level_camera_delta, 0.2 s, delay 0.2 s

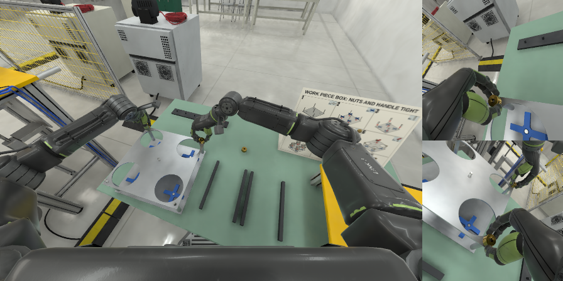R -39 484 386, 1 100 -1, -97 1 23, 17, tips 14 32 124, 24 65 125, 6 64 125, -10 40 64, -21 39 58. L -301 483 463, 1 100 0, 33 0 -94, 16, tips 17 -32 123, 24 -62 125, 6 -64 125, -10 -40 64, -21 -39 58. Base. Head 0 52. Camera 592, 0 79 62, 100 0 0

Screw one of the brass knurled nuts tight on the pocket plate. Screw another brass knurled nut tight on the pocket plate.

R498499500500580500484t503516495i499490497m500491496r500500496l500500496 L498500499501584500484t499485495i499509497m500510496r500500496l501500497 B500500500
